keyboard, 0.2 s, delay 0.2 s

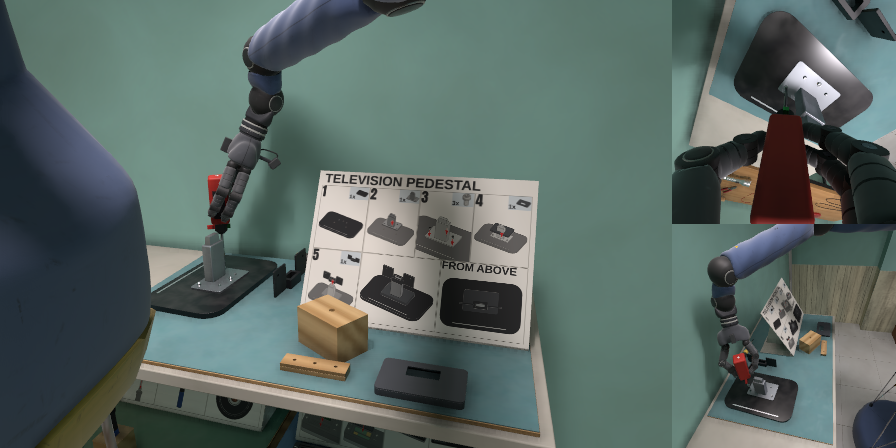R -266 293 1089, -43 90 -10, 22 -1 -98, 36, tips 0 -29 176, 15 29 177, -15 29 177. Base. Camera 1290, 0 29 96, 100 1 0

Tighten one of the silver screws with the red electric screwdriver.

> x15
